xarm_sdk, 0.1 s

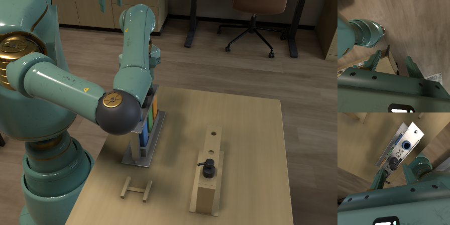R 368 -203 212, 0 0 -100, -91 -41 0, 47. L 331 236 293, -7 11 -99, 86 51 0, 68. Base. Camera 265 -967 776, 18 73 -66, 97 -24 0
right.set_servo_cartesian([367.8, -202.6, 212.0, 179.9, 0.2, -65.8])
right.set_gripper_position(365)
left.set_servo_cartesian([331.1, 236.5, 292.7, -180.0, -7.4, 120.9])
left.set_gripper_position(528)
base.move(0.0, 0.0, 0.0)

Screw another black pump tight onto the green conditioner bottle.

right.set_servo_cartesian([368.3, -202.5, 213.1, 180.0, 0.2, -39.2])
left.set_servo_cartesian([331.2, 236.6, 292.7, -180.0, -7.4, 120.9])
